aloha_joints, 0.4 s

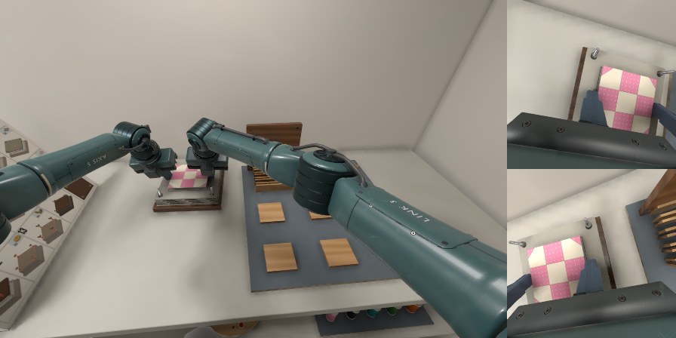R joints 78 -6 -81 35 57 -67 55, 678 4 66, 43 0 -90, -16 -98 -8, 0. L joints 81 17 -91 48 -100 57 25, 697 136 64, 40 -14 -90, -16 -98 9, 0. Torso joints 349. Base. Head -12 38. Camera 114 -17 510, 77 -16 -61, -20 -98 0
[1.414, 0.300, -1.584, 0.831, -1.740, 0.994, 0.430, 0.00, 1.354, -0.106, -1.412, 0.612, 0.993, -1.168, 0.966, 0.00, 0.349, 0.000, 0.000, 0.000, -0.201, 0.660]

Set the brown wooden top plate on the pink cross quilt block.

[1.412, 0.305, -1.578, 0.827, -1.731, 0.992, 0.415, 0.00, 1.350, -0.084, -1.410, 0.645, 0.992, -1.170, 0.974, 0.00, 0.349, 0.000, 0.000, 0.000, -0.200, 0.659]
